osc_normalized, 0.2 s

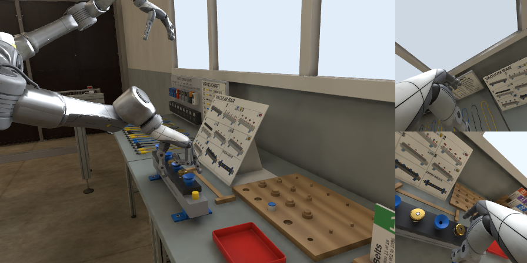R 463 -522 97, 0 0 -100, 89 -45 0, 53, tips 12 11 134, 16 112 134, 7 47 80, -11 44 71. L 674 -30 506, 0 0 -100, -100 0 0, 104, tips 9 10 133, 25 -112 135, 6 -113 135, -11 -113 131. Camera 85 -1242 415, 51 82 -24, 84 -54 -5

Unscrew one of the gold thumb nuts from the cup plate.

[0.030, -0.002, -0.003, -0.005, -0.003, -0.232, 0.17, 0.006, 0.044, 0.000, 0.000, 0.000, 0.000, 0.000, 0.000, 0.000, 0.000, 0.000, 0.000, 0.000, 0.000, 0.000, 0.000, 0.000, 0.000, -1.00, 0.000, 0.000, 0.000, 0.000, 0.000, 0.000, 0.000, 0.000, 0.000, 0.000, 0.000, 0.000]
